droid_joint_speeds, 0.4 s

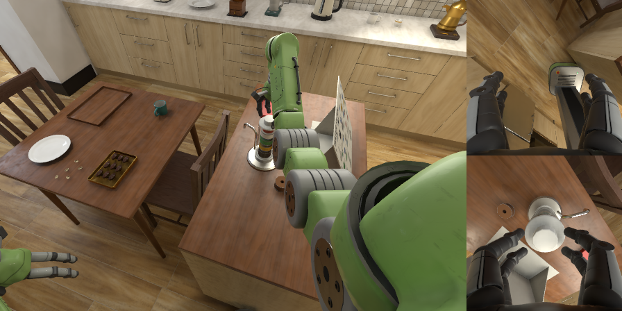R joints 27 56 3 57 113 155 85, 611 -467 235, 0 0 -100, 100 2 0, 62, tips 19 -39 146, 18 40 146, -18 38 146, -18 -38 147. L joints 18 -36 95 59 70 -160 142, 416 306 202, 0 0 -100, 0 -100 0, 126, tips 18 74 147, 18 -74 147, -18 -74 147, -18 74 147. Torso joints 834. Base. Head -28 50. Camera 102 -38 796, 57 -30 -77, -47 -88 0

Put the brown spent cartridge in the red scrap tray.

[0.00, 0.00, 0.13, -0.06, -0.17, 0.19, -0.17, 0.52, 0.000, 0.000, 0.000, 0.000, 0.000, 0.000, 0.000, 0.000, 0.000, 0.000, 0.000, 0.000, 0.00, 0.00, 0.00, 0.00, 0.00, 0.00, 0.00, 0.00, 0.000, 0.000, 0.000, 0.000, 0.000, 0.000, 0.000, 0.000, 0.000, 0.000, 0.000, 0.000, 0.000, 0.000, 0.000, 0.000, 0.00, 0.00]
